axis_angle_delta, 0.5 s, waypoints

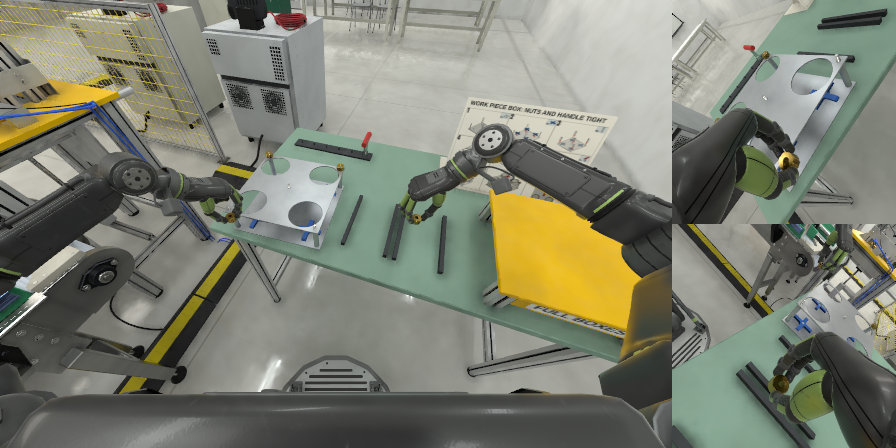R 473 -212 145, -7 0 -100, 1 100 0, 16, tips 15 31 124, 24 62 125, 6 62 125, -10 43 56, -22 42 51. L 478 278 144, 1 -1 -100, -71 70 -2, 16, tips 15 -31 124, 23 -62 125, 6 -63 125, -10 -43 56, -22 -42 51. Base. Head 0 52. Camera 98 0 592, 62 0 -79, 0 -100 0

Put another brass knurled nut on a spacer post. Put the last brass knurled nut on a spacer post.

right position: 0.2 9.6 0.0; rotation: 0.03 -0.04 1.00 7.0; gripper: 0.1; thumb: 0.2 1.7 -0.6; index: -0.2 -1.0 -0.3; middle: 0.0 -0.6 -0.3; ring: 0.0 0.0 0.0; little: 0.1 -0.1 0.1
left position: 2.6 1.5 -0.1; rotation: 0.00 0.00 1.00 36.6; gripper: 0.2; thumb: 0.1 -1.6 -0.5; index: -0.1 0.7 -0.2; middle: 0.0 0.7 -0.3; ring: 0.0 0.0 0.0; little: 0.0 0.0 0.0
base: 0.0 0.0 0.0
